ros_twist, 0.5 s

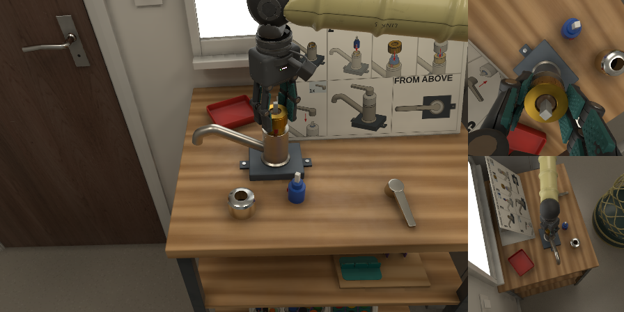R 829 -38 986, -1 -1 -100, -19 98 -1, 47. Camera 272 209 1450, 70 -19 -69, -33 -94 -7

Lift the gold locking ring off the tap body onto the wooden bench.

twist: {linear: {x: 0.001, y: 0.000, z: 0.017}, angular: {x: 0.00, y: 0.00, z: 0.00}}
gripper: {position: 0.038}
